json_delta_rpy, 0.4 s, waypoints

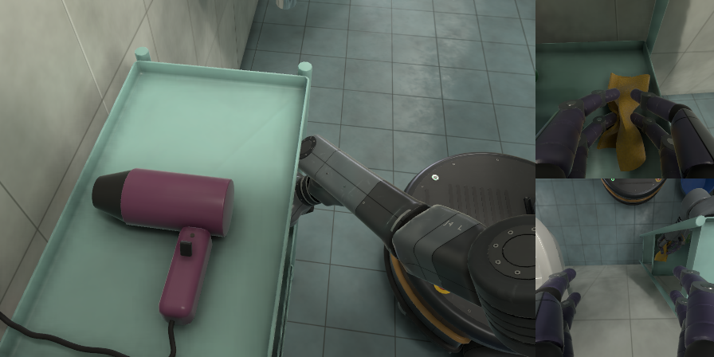R 680 -90 943, 0 0 -100, 0 100 0, 151, tips 22 -87 176, 22 87 176, -22 87 176, -22 -87 176. L 673 169 487, 72 -6 -70, -9 -100 0, 15, tips 22 17 176, 22 -17 176, -22 -19 176, -22 18 176. Camera 538 698 1356, 9 -58 -81, -99 -15 -1

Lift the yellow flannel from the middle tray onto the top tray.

{"right": {"position": {"x": 0.2, "y": 0.1, "z": -0.2}}, "left": {"position": {"x": 0.2, "y": 0.1, "z": -0.9}, "grip": 0.03, "thumb": {"thumb_x": 0.0, "thumb_y": -5.2, "thumb_z": 0.0}, "index": {"index_x": 0.0, "index_y": 5.8, "index_z": 0.0}, "middle": {"middle_x": 0.0, "middle_y": 5.9, "middle_z": 0.0}, "ring": {"ring_x": 0.0, "ring_y": -6.0, "ring_z": 0.0}}}
